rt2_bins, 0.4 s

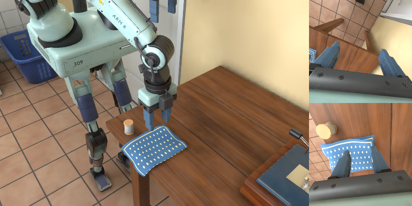R 472 -64 55, 0 2 -100, 2 100 2, 47. L 216 166 236, 0 0 -100, -26 97 0, 91. Camera 906 -421 591, -60 48 -64, 62 78 0

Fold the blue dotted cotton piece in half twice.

0 134 71 141 149 127 130 105 128 128 128 128 128 128 7
